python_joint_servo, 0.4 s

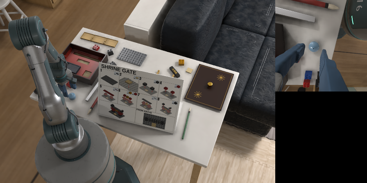R joints -16 22 139 12 23 -56, 334 118 65, -8 5 -100, -87 49 9, 49. Torso joints 113. Base. Camera -528 -422 1376, 56 10 -82, 7 -100 -7
arm.servo_j([-0.276, 0.380, 2.434, 0.209, 0.404, -0.981])
arm.gripper.move(0.049)
torso.move(0.113)
base.move(0.000, 0.000, 0.000)

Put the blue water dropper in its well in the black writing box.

arm.servo_j([-0.275, 0.410, 2.433, 0.224, 0.377, -0.999])
